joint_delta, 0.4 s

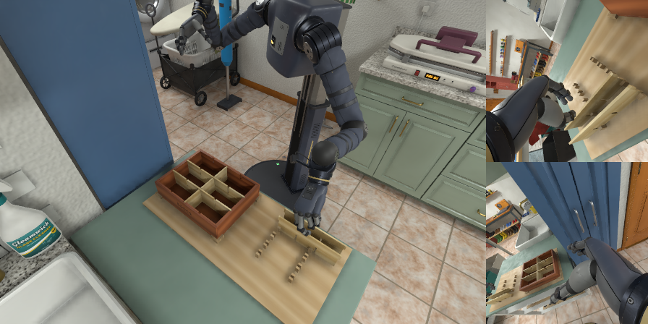R joints 41 36 -20 133 -115 81 -95, 449 -58 405, -8 84 -53, 99 1 -13, 96, tips 15 -12 123, 21 106 124, 4 106 125, -13 107 122, -28 104 102. L joints -22 31 50 108 23 -71 -14, 296 669 125, -16 37 -91, -91 -42 -1, 19, tips 15 -30 124, 23 -64 126, 6 -64 125, -10 -40 66, -22 -39 60. Torso joints 790. Base. Camera 630 998 809, -25 -67 -70, -94 33 1

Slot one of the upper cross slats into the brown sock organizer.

R500500500501500500501500 L497485481484458533502499t500500500i500500500m500500500r500500500l500500500 B500500500
